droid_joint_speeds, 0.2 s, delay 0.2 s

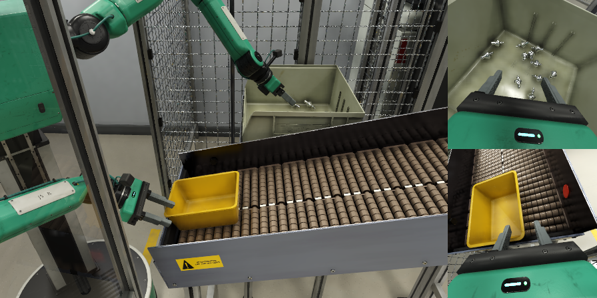R joints 67 3 -113 102 -2 -53 -83, 451 230 925, 53 67 -52, 72 -68 -13, 51. L joints 23 113 -70 103 -148 36 114, 332 842 1031, 30 65 -70, 91 -42 0, 88. Torso joints 755. Camera 1041 -59 1568, -63 53 -56, 65 76 -2

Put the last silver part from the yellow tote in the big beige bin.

[0.16, 0.13, 0.04, 0.41, 0.13, -0.23, -0.02, 0.11, 0.08, 0.29, 0.17, 0.45, 0.00, 0.35, 0.11, 0.03, 0.013]
